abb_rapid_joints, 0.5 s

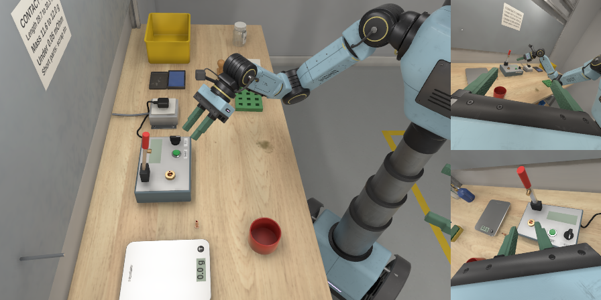R joints 10 31 21 112 -150 78 11, 497 -484 204, 77 -13 -63, -25 -96 -11, 36. L joints 28 28 -12 119 -78 67 -31, 406 73 370, 12 -99 -7, -99 -12 9, 110. Torso joints 429. Camera 934 -12 858, -52 -41 -75, -66 75 4
T_ROB_R: MoveAbsJ [9.8,31.2,20.7,112.0,-149.7,78.0,10.6], vmax, fine, tool0;
T_ROB_R: g_MoveTo 35.6;
T_ROB_L: MoveAbsJ [28.2,27.8,-11.7,119.0,-78.1,66.5,-31.1], vmax, fine, tool0;
T_ROB_L: g_MoveTo 110.0;
Set_torso [429.4];

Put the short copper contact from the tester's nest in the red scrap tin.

T_ROB_R: MoveAbsJ [25.2,36.6,-2.6,85.4,-155.4,71.7,17.7], vmax, fine, tool0;
T_ROB_L: MoveAbsJ [28.2,27.8,-11.6,119.1,-78.0,66.6,-31.1], vmax, fine, tool0;
